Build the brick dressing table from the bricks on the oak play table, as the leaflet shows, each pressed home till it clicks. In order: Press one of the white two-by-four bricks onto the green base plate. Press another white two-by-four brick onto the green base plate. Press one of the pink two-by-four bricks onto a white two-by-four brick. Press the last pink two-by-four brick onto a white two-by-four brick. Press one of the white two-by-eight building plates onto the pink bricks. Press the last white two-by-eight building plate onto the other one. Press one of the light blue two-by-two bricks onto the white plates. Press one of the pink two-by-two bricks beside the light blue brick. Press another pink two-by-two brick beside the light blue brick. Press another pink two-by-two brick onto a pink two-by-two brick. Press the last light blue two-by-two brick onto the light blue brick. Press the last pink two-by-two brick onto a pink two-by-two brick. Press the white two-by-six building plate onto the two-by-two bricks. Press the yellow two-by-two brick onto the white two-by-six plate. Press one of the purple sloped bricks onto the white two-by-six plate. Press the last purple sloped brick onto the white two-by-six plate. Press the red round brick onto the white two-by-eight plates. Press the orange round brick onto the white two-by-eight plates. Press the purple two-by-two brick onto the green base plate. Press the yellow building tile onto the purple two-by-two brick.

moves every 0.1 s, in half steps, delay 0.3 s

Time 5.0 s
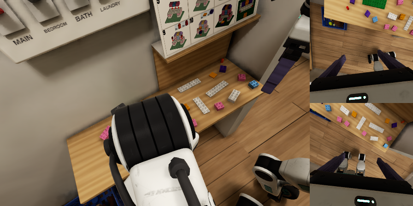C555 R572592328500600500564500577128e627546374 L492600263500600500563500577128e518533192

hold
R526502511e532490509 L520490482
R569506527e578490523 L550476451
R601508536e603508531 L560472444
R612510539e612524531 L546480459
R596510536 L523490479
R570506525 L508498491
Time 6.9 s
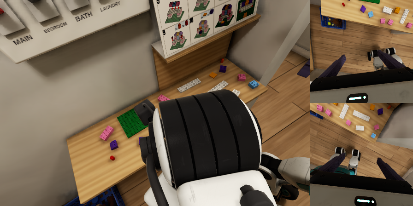C555 R605595344500600501570499571128e665550382 L500595266500600500570500572128e513536192

B528498430
B527498433
B524499439
R499500498 B520499448
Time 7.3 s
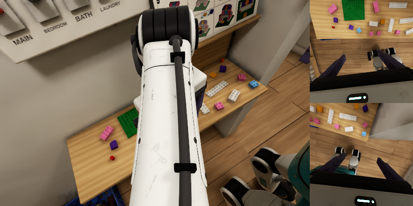C555 R618595357500600501585500553128e683550380 L498595305500600500584500554128e494535226

B515499460
L499500498 B510499474
L499500496 B504500489
R498498499
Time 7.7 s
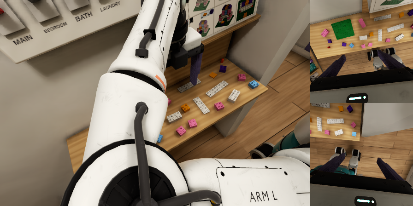C555 R626595363500600500591500541128e696550376 L500595328500600500591500541128e485535254

L499500496
hold
hold
hold
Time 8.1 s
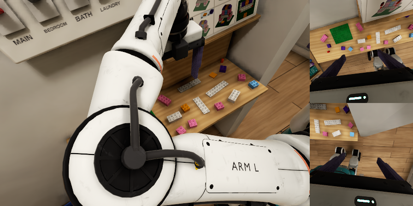C555 R627595363500600500592500540128e697550375 L501595330500600500592500540128e484536257

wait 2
L497500497
L491502492500498500500
L486504488499496498500
L480506483501494498500e497508478
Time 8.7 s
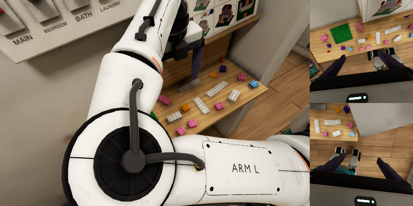C555 R627595363500600500592500540128e697550375 L501595330500600500592500540128e484536257

L477508480501492498500e499510469
L475512474501492496500e497516468
L472518471500492494500e495522464
L473522466500490494500e495528462
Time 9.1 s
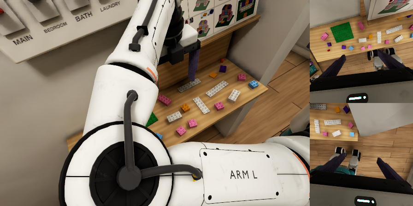C555 R627595363500600500592500540128e697550375 L497596327501600501590498543128e483538252

L477526465500490492500e493536462
L481532466501494489500e492542461
L488540466502496487500e493548462
L497546470502496485500e494554466
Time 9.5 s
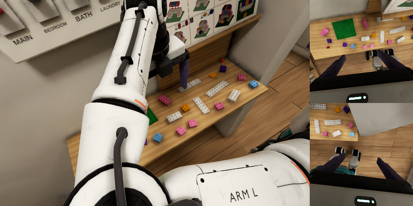C555 R627595363500600500592500540128e697550375 L491600320506600502587493549128e482545244

L505550475501498483500e493560475
L516552483501504483500e492562486
L527556492501508483500e491566492
L539558503502510480500e490572501
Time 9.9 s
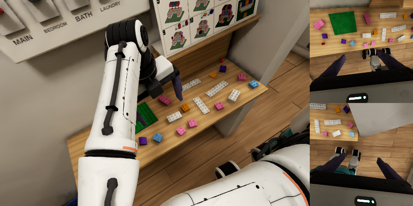C555 R627595363500600500592500540128e697550375 L490610313518598504584483552128e480558236

L548556515505514482500e489578514
L558554526506518484500e489576526
L565550537506522486500e490572545
L573542549509526489500e491566555
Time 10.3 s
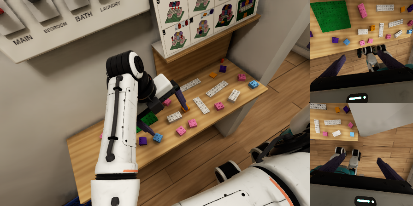C555 R627595363500600500592500540128e697550375 L496622313532595505583469546128e478574237

L581536553510528491500e494558562
L586528556511530495500e496544576
L588522555512532498500e498530584
L586516551513534500500e503524585
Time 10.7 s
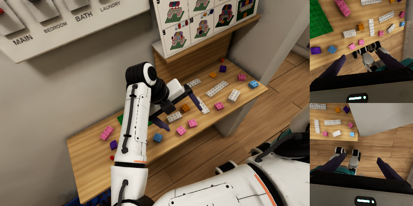C555 R627595363500600501592500540128e697550375 L512632322542591503587459528128e476589249

L585512545512536505500e504508589
L581510538511536509500e506494588
L572508532510536514500e509488587
L564508527511534516500e515482583
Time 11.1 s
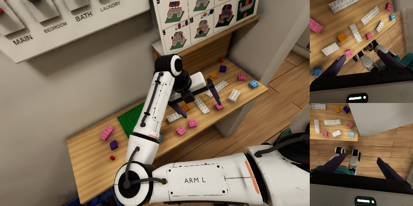C555 R627595363500600501592499540128e697550375 L531637333543590499590457502128e476594269

L554508521511532516500e517470576
L544506516510532518500e517462570
L535506512508530520500e520462565
L526508511508526520500e519462555
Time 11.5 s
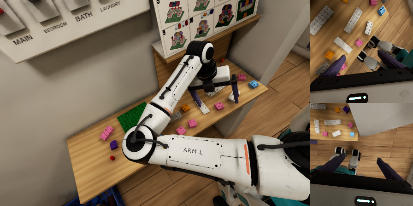C555 R627595363500600501592499540128e697550375 L546639340532595496591468473128e479590288

L519508507508522519500e518462545
L512506507507520517500e520462540
L506504507505518515500e516466531
L504504505504514513500e514470525
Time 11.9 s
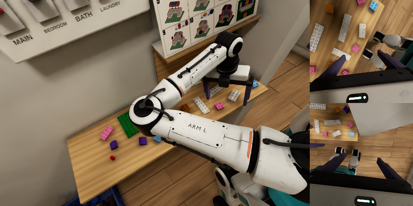C555 R627595363500600500592499540128e697550375 L553641343516599497587485452128e484581301

L501504504503510511500
L499502502503508510500e510480514
L499502502502506506500
hold
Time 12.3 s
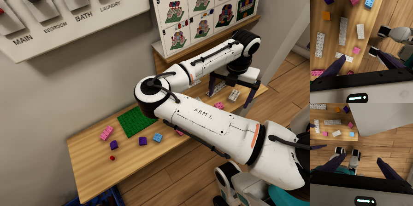C555 R627595363500600500592500540128e697550375 L555642344504600499581496441128e488575307

hold
hold
L523496522500500500460
L547496546500500500460
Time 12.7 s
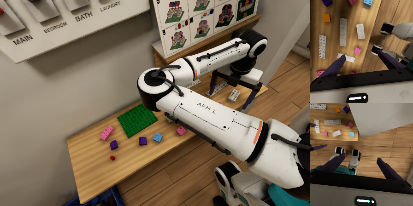C555 R627595363500600500592500540128e697550375 L555642344500600500579500439128e489573309

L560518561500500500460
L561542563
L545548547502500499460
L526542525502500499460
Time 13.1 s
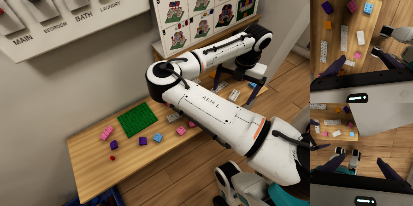C555 R627595363500600501592500540128e697550375 L563643353500600499579500439125e497574318

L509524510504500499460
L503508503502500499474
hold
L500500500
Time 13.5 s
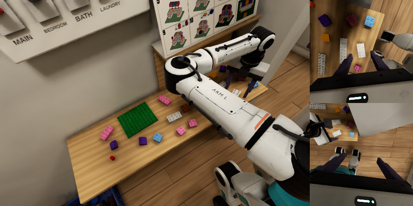C555 R627595363500600501592500540128e697550375 L570652360500600500579500439045e504579324

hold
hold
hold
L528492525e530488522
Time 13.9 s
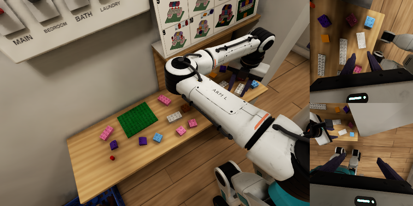C555 R627595363500600500592500540128e697550375 L570652360500600500579500439045e504579324

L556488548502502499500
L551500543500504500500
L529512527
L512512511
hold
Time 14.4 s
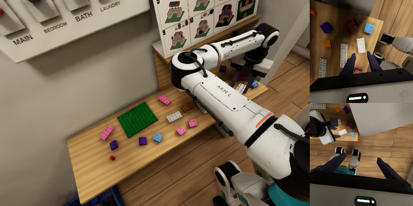C555 R627595363500600500592500539128e697551375 L578651366500600500578500438045e513578330

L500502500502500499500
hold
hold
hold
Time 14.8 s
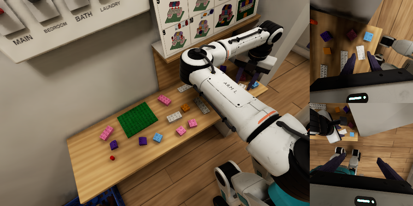C555 R627595363500600501592500540128e697551375 L580652369500600500578500437045e515579331

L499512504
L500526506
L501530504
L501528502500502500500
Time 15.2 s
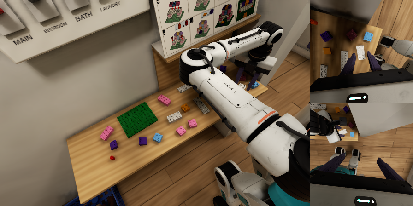C555 R627595363500600501592500540128e697551375 L580654369500600500578500437045e515580331

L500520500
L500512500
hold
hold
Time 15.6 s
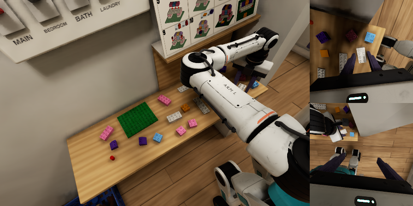C555 R627595363500600500592500540128e697551375 L580660369500600500577500437045e516583331

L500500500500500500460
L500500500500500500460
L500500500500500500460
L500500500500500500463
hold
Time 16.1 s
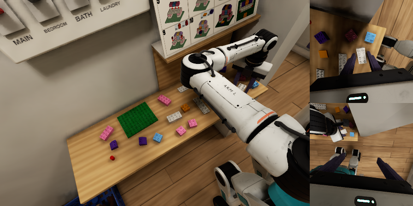C555 R627595363500600500592500540128e697551375 L580660369500600500577500437037e516583331

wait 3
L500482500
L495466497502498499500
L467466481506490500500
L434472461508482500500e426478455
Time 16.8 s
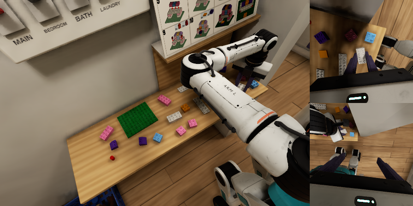C555 R627595363500600500592500540128e697551375 L580659369500600500577500437031e516583331

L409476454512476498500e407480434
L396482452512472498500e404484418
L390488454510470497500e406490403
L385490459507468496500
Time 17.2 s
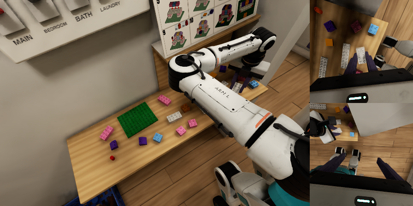C555 R627595363500600500592500540128e697550375 L567652363501600508585504447031e501578322

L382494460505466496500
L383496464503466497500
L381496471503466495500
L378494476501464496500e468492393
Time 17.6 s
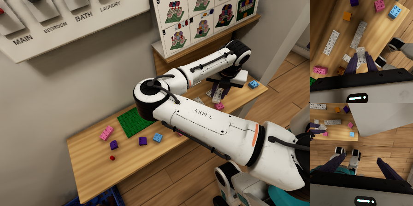C555 R627595363500600500592500540128e697550375 L542650353501599515595504469031e482577298

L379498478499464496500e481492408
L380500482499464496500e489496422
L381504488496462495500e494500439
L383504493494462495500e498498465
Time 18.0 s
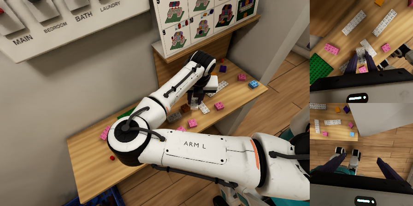C555 R627595363500600500592500540128e697550375 L515649347501599517600500496031e474576274

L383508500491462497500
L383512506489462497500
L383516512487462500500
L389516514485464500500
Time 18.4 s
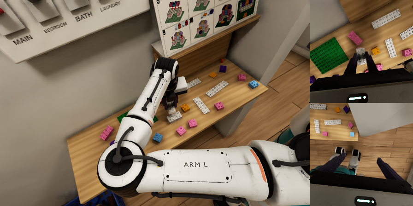C555 R627595363500600501592500540128e697550375 L489650346501599512597496525031e473576264

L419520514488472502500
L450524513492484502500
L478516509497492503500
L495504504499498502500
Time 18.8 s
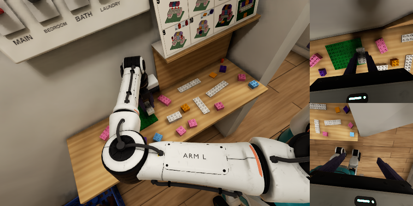C555 R627595363500600501592500540128e697550375 L466654348501600502587498550031e474577273

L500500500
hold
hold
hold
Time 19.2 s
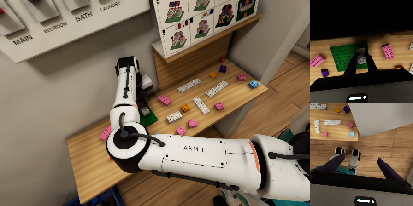C555 R627595363500600501592500540128e697550375 L463656349500600500585500552031e475578276

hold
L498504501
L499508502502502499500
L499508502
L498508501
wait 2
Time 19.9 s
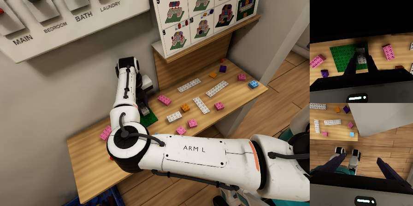C555 R627595363500600500592500540128e697550375 L463657350500600501586499552031e475579276

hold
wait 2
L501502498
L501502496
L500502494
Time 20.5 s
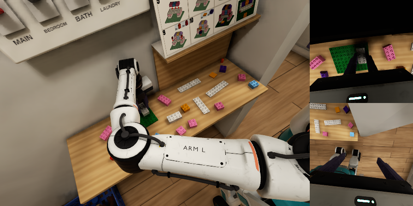C555 R627595363500600500592500540128e697550375 L463658350500600501586499552031e475579276

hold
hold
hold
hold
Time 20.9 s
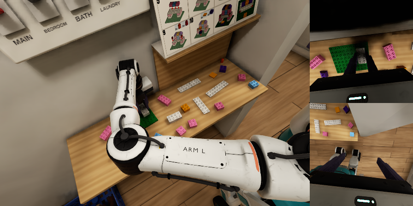C555 R627595363500600500592500540128e697550375 L463658349500600501586499552031e475579275

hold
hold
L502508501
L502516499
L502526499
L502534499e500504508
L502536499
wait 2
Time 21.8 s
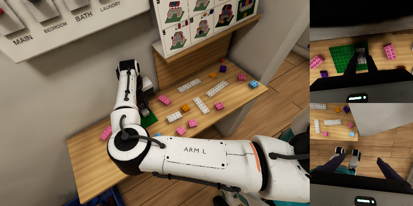C555 R628595363500600501592500540128e697550375 L463659349499600501586500552031e475579275

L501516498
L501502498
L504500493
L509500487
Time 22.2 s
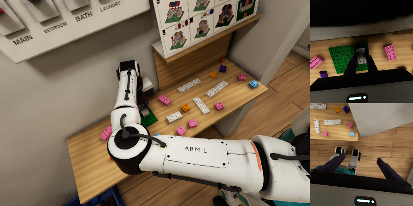C555 R627595363500600501592500540128e697550375 L463659349499600502586500552031e475579275

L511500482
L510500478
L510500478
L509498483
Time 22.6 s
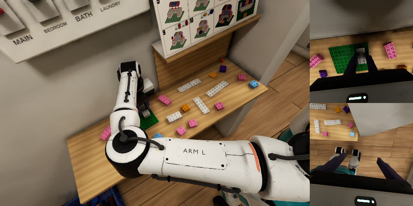C555 R627595363500600500592500539128e697550375 L464659346499600501586500552031e474578272

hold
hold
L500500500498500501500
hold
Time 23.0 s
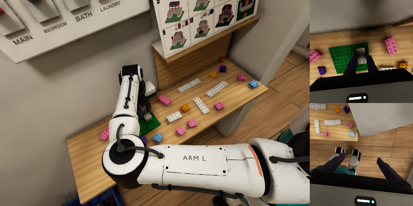C555 R627595363500600500592500540128e697550375 L466658343500600501586499552031e474578268

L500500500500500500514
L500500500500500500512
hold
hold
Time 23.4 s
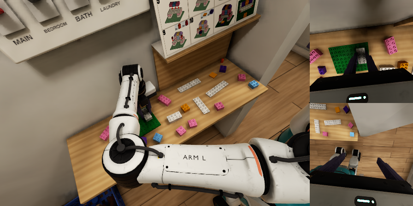C555 R627595363500600500592500540128e697550375 L466659343500600501586500552031e474578269

hold
hold
hold
hold
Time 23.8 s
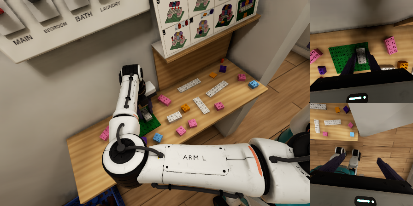C555 R627595363500600500592500540128e697550375 L466659343500600501586500552043e474578269

L501490502
L502482506
L502480506
L504478501502500499535
L525466494500502500500
L553456490500506500500
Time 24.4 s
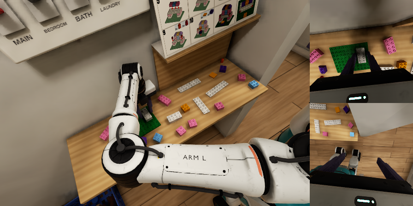C555 R627595363500600500592500540128e697550375 L466656343500600501586500552043e474577269

L579466485500510500500
L594482478498512501500
L599502474498512499500e498494494
L594516478499510498500
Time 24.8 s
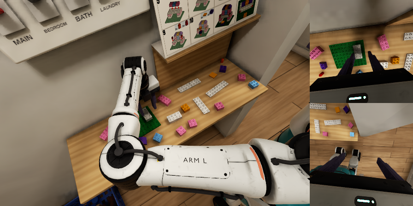C555 R627595363500600500592500540128e697550375 L475648342500600502587500549074e474576266

L569526487499508498500
L540528494
L518518499
hold
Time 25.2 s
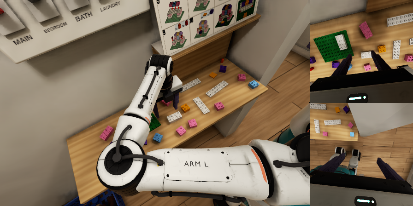C555 R627595363500600500592500540128e697550375 L495649337499600501591500541078e474576266

hold
hold
hold
L502514499
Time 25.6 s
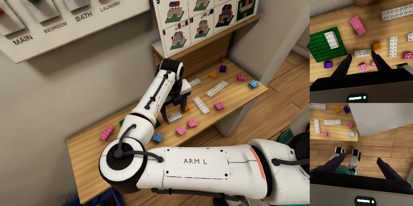C555 R627595363500600500592500540128e697550375 L498652337500600501591500541078e474576266

L504528501
L502534501
L500530500
L500520500
L500510500
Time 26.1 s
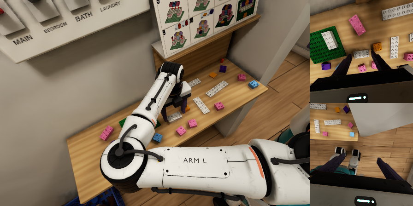C555 R627595363500600500592500540128e697550375 L499657337500600501591500541078e474578267

L500504500
hold
L500500500498500501460
L500500500498500501460
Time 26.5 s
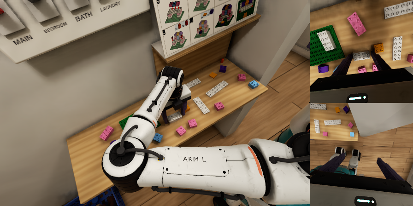C555 R627595363500600500592500540128e697550375 L499660337500600501591500541078e474579267

L500500500500500500460
hold
L500500500500500500460
L500500500500500500490
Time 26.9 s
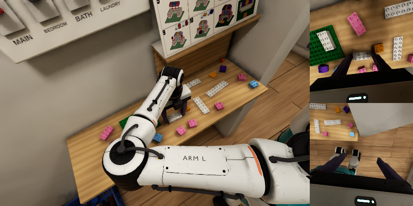C555 R627595363500600500592500540128e697550375 L499660337500600500591500541072e474579268

L502500499500500500490
L502500499500500500490
hold
hold
hold
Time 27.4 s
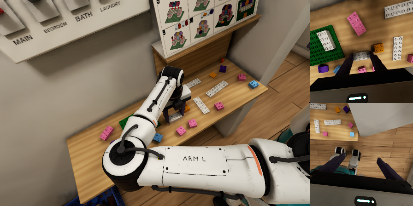C555 R627595363500600500592500540128e697550375 L499660337500600500591500541063e474579268

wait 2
L500484500
L498468499500504500500
L476460497500520500500
L451462496500536500500
L434470495500550500500
